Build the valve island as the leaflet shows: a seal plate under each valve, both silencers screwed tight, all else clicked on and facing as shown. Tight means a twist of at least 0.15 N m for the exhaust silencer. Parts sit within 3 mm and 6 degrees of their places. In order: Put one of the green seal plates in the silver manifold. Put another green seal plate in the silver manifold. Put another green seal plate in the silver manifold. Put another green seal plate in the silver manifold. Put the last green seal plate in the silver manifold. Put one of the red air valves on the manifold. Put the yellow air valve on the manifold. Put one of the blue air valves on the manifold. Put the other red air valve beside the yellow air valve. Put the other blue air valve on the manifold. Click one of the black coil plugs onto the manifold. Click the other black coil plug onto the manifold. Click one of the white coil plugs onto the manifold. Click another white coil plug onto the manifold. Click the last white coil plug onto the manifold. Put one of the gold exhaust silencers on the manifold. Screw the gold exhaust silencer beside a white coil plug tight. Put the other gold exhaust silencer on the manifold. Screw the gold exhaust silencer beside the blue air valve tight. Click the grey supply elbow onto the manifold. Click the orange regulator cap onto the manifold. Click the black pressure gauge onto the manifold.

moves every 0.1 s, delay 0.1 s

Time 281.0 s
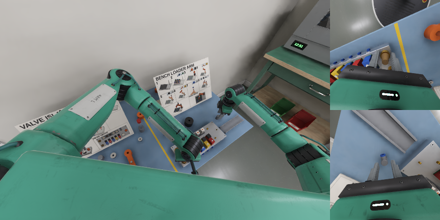C554 R589667363500600500480500402036e627612278 L525670291500600500402500479034e452585340

L499499499500442500500
L499500499501442500500
L499500499501442500500
L499500499500442500500e487527488
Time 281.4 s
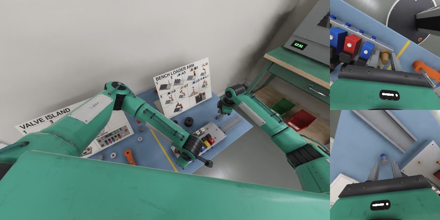C554 R589667363500600500480500402036e627612278 L525670291500600500452500412034e445597335

L499500499500442500500
L499499499500443500500
L499500499501442500500
L499500499501442500500e490528481
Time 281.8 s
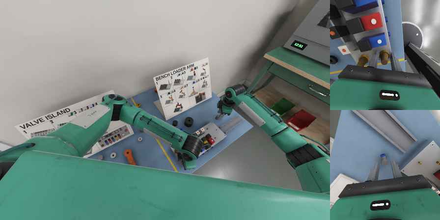C554 R589667363500600500480500402036e627612278 L525670291500600500535500406034e440610329

L499500499500442500500
L499500499500442500500
L499500499501442500500e493529476
L499499499501444500500
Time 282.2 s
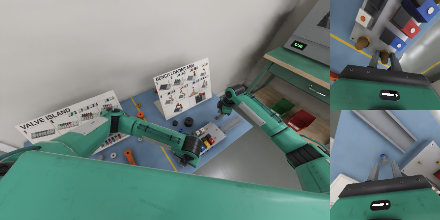C554 R589667363500600500480500402036e627612278 L525670291499600499594500466034e437623319

L499499499501451500500
L499500499500463500484
L499500499500493499500e499501499
L499500499501523499500
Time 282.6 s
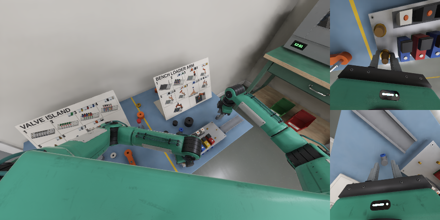C553 R589667363500600500480500402036e627612278 L525670291499600499596501527029e435629312

L499500499501544500500
L499500499500555500500
L499500500500558500500e506468528
L500500500500558500500
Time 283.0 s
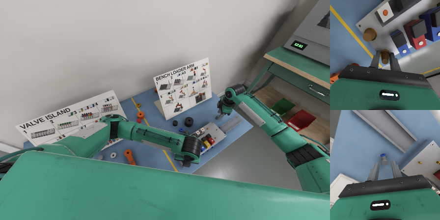C554 R590667363500600500480500402036e627612278 L525670291500600500593500462028e437619322

L500500499500558500500
L500500499500559500500
L501500499500559500500e512468520
L501500498500558500500
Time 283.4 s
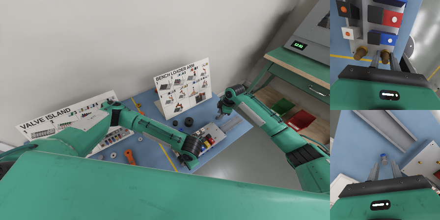C554 R590667363500600500480500402036e628612278 L524670291500600500532500405028e442606331

L501500498500558500500
L501500498500559499500
L501500497499559499500e514469513
L501499497499558500500
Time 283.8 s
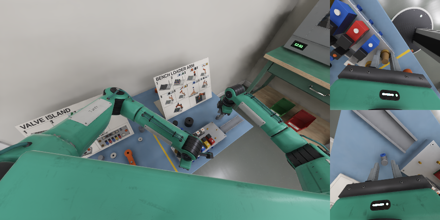C554 R590667363500600500480500402036e627612278 L524670292500600500449500414028e447593337

L500499497500558500500
L500499497500559500500
L500499497499559500500
L500499497499559500500
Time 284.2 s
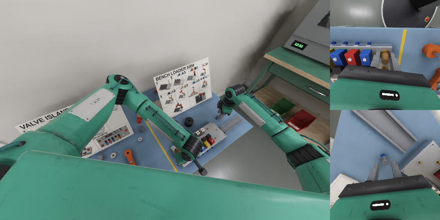C554 R589667363500600500480500402036e627612278 L524670292500600500402500482028e454581340

L499499497500559500500e518470504
L499499497500558500500
L499499497500558500500
L499499497499559500500
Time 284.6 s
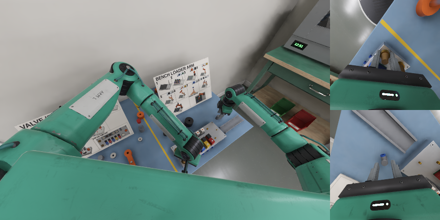C554 R589667363500600500480500402036e627612278 L524670292500600500422500563028e461570341

L499499497499559500500
L499499497500557500500
L499499497500550500500e505494499
L499499497500540500500
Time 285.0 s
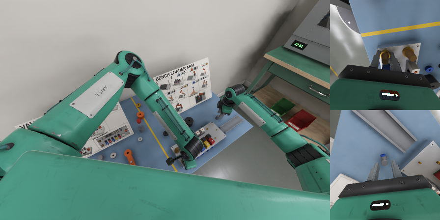C554 R589667363500600500480500402036e627612278 L524670291500600500495500600028e467562341

L499499498499524500500
hold
hold
hold
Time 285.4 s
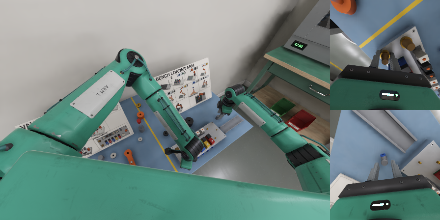C554 R589667363500600500480500402036e627612278 L525670291499600500524500597029e468561340

L499499498500509499500
L499499498500515499500
L499499498500512500500
hold
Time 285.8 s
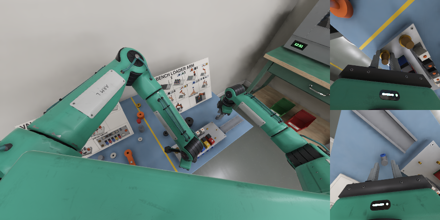C554 R589667363500600500480500402036e627612278 L524670291500600500536500593029e469560340

hold
L499499498500508500500
L498499498500514500500
L499499498500511500500
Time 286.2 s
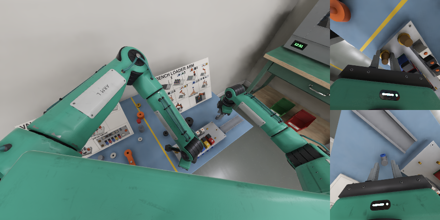C554 R589667363500600500480500402036e627612278 L524670291500600500545500589028e470558340

hold
hold
L499499499
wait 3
L499499498500487500515
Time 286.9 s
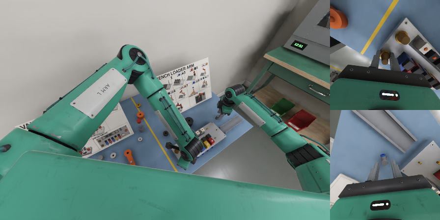C554 R589667363500600500480500402036e627612278 L524670291499600500550500586028e470558340

L500499498500473500507
L500500499500461499500
L499500500500454499500
L498499499500452500500
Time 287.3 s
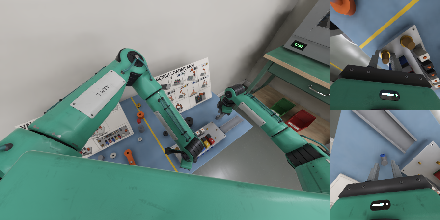C554 R589667363500600500480500402036e627612278 L525670291500600500518500598035e467562341

L499499499500451500500
L500500499500451500500
L499500499500452500500
L498500499500458500500
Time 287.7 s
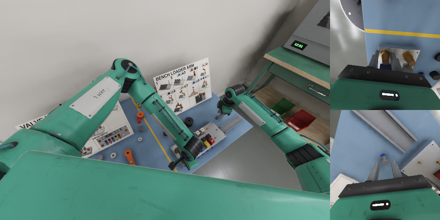C554 R589667363500600500480500402036e627612278 L525670291500600500448500586035e460571341

L498499499500468500483
L499499499501494500500
L500500500501521500500
L500500499500540500500
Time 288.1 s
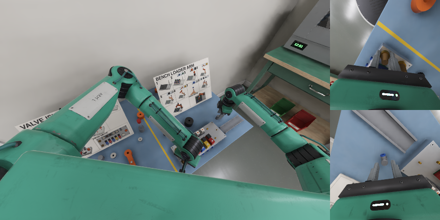C554 R589667363500600500480500402036e627612278 L524670291500600500421500561028e458575341

L500499499500549500500
L499499498500552500500
L499499499500551500500e516477499
L499499498500541500500
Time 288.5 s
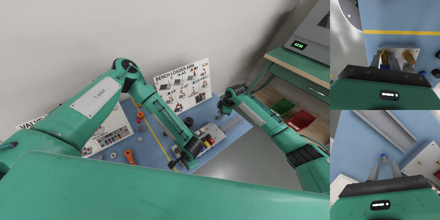C554 R589667363500600500480500402036e627612278 L524670291500600500478500598029e464566341

L499499499500530500500
L499499498499521500500
L499499498500516500500
L499499498500510500500
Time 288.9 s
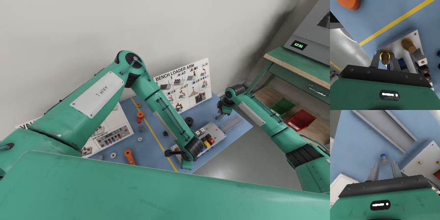C554 R589667363500600500480500402036e627612278 L524670291499600500517500599028e466563341

hold
hold
R499505499500497500500 L499500498500501499514
R500512500500495500500 L498500498500501499505
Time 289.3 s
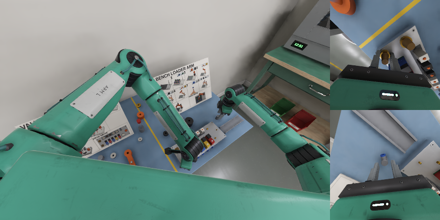C554 R589667363500600500481500402036e627612278 L525670291499600500525500597030e467562340

R500516500500496500500 L498500499500500500500
R499515500 L499499501
R498511499
R499506499500500500475 L499497500
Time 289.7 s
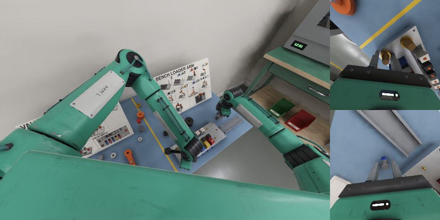C554 R590674363500600499486499401036e626613278 L524670291500600500525500597033e467562341

R499502499 L499489499
R499501499 L499479499
L499474499
L499475499
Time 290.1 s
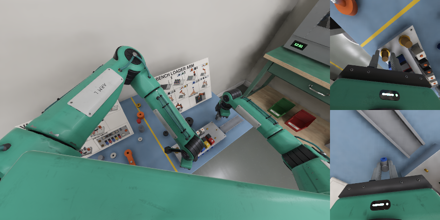C554 R589676364500600499486499401021e625614278 L524665291500600500525500597033e466556341

L499482498
L499489499
L499495499
hold
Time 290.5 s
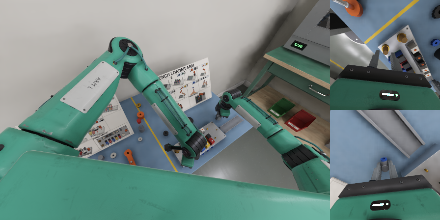C554 R589676364500600499486499401021e625614278 L525658291500600500525500597033e465553342

hold
R500490498
R499478498500498500500
R495466495501488500500
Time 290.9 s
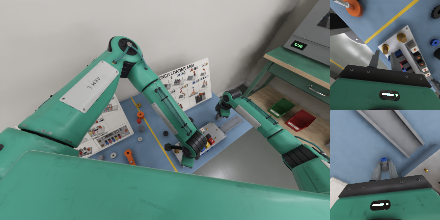C554 R590673363500600500486499401021e626613277 L524658291500600500525500597033e465553341

R489462491500476500500
R485472486500465499500e510485503
R483486483500457500500e509487502
R482494482500453500500
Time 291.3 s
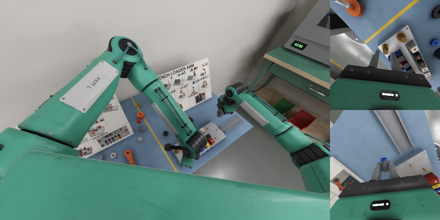C554 R586661360500600500518500402021e630608278 L524658291500600500525500597033e465553342

R481496481499451500500
R480496481499451500500
R481496481500451500500
R481497481500451500500
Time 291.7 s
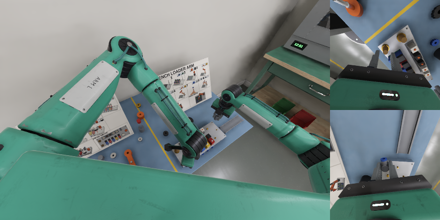C554 R577659351500600500583500445021e634604277 L524658291500600500525500597033e465553342

R481497480500451500500e504491503
R481496481500452500500e504490504
R483495482499454500500
R485497484499461500500
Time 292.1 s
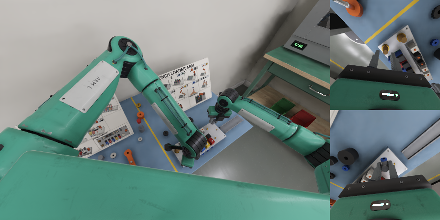C554 R570658343500600501599500514021e636600278 L524658291500600500525500597033e465552342

R488500488500469500500
R491508492500480500500
R495514495500489500500
R497514497
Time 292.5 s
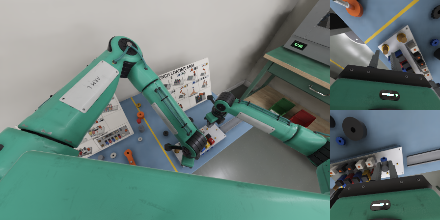C554 R566660339500600500586500551021e635601278 L524658291500600500525500597033e465552342

R499509499
hold
hold
R499499499
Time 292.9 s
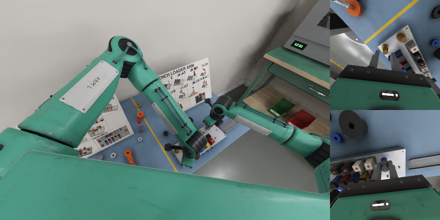C554 R566664339500600500585500553021e635602277 L524658291500600500525500597033e465552342

hold
hold
hold
R498499500
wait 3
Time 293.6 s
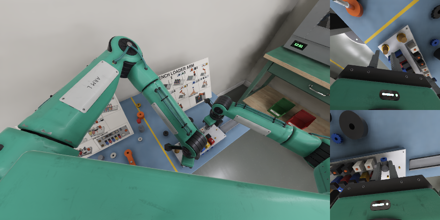C554 R565664339500600500585500553021e635602278 L524658291500600500525500597033e465552342

hold
R499500500
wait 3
R499499499500498500500
R499499500500495500500
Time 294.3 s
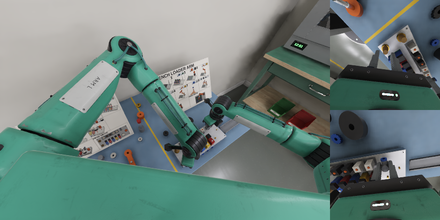C554 R565664339500600500584500554021e634602278 L524658291500600500525500597033e465553342

R499500501500495500500
R499501500500497500500
R499503499
R499504499
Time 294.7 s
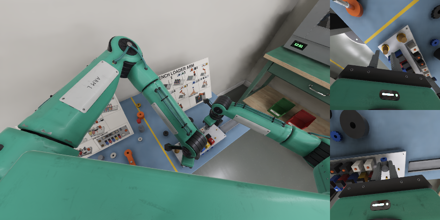C554 R565665340500600500582500558021e634602278 L524658291500600500525500597033e465552342

R499505499
R498506499
R498505500
R498504500
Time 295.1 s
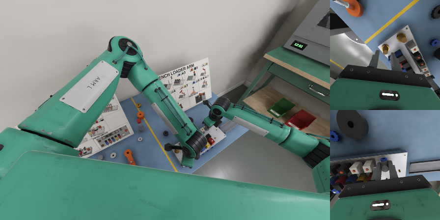C554 R565668340500600500582500558021e634603278 L524658291500600500525500597033e465552342

R498505500
R498507500
R498510500
R499500500500500500500
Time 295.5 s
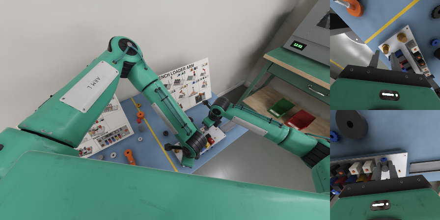C553 R565668340500600500582500558022e634603279 L525658292500600500525500597033e465553342

hold
hold
hold
hold
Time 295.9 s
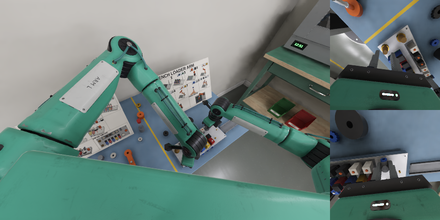C554 R565668340500600500582500558021e634603278 L524658291500600500525500597033e465552342

hold
R498498499
R498498500
hold
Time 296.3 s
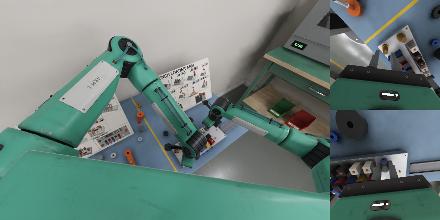C554 R565668340500600500582500558021e633603278 L524658291500600500525500597033e465552342

hold
R499494500
R499490500
R499490499
R499493499
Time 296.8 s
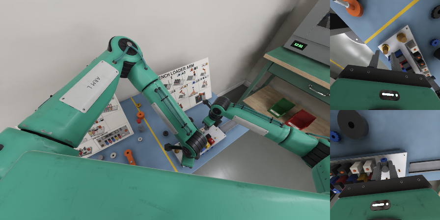C554 R565666340500600500582500558021e634602278 L524658291500600500525500597033e465552342

R499496499
hold
hold
hold
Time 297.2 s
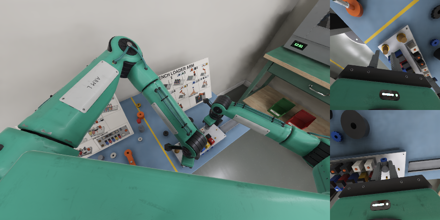C554 R565665340500600500582500558021e634602278 L524658291500600500525500597033e465552342

R499500498
R500500498
R500501498
R499503498
R499505498
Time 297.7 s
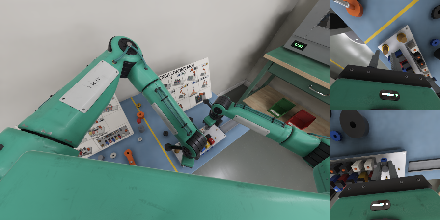C554 R565666339500600500582500558021e634602278 L524658291500600500525500597033e465552342

R499505499
R499507499
R500509499
R500508498
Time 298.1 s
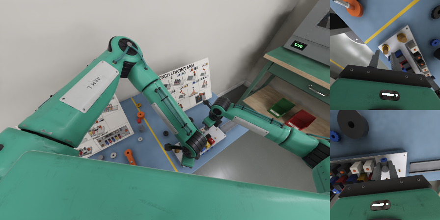C554 R565668340500600500582500558021e634603278 L525658291500600500525500597033e465553342

R499505499
R500507498
R500509498
R500511498
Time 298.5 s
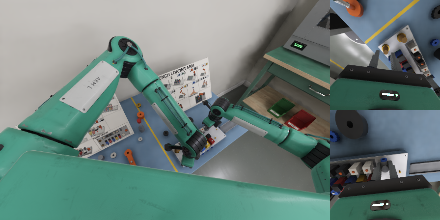C553 R565668340500600500582500558021e634604278 L525658292500600500525500597033e466553342

R500500499
hold
hold
hold
